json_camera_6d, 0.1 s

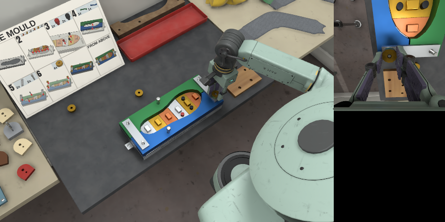R 175 -65 1136, -2 50 87, -56 -72 40, 27. Base. Camera 1038, 2 -50 -87
{"arm": {"position": [0.175, -0.065, 1.136], "rotation": [-0.828, 0.479, -0.291, -0.560, -0.723, 0.404], "gripper": 0.027}, "base": [0.000, 0.000, 0.000]}

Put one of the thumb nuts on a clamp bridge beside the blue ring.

{"arm": {"position": [0.175, -0.065, 1.136], "rotation": [-0.997, 0.061, -0.054, -0.080, -0.865, 0.495], "gripper": 0.014}, "base": [0.000, 0.000, 0.000]}
